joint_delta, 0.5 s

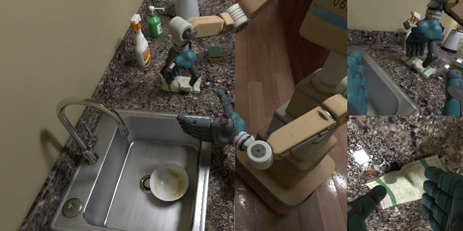R joints 24 30 86 -156 112 -111, 511 -422 934, -5 -10 -99, 41 -91 8, 72, tips 0 -51 181, 43 47 184, 14 47 184, -14 47 184, -43 47 184. L joints 49 -4 23 92 -74 -7, 595 -168 989, 0 -99 -11, -97 -2 23, 156, tips 0 97 180, 43 -93 183, 14 -93 183, -14 -93 183, -43 -93 183. Torso joints 640. Camera 974 258 1650, -32 -56 -77, -81 58 -8

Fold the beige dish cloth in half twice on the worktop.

R502470463447484522485t500508500i500491500m500491500r500491500l500491500
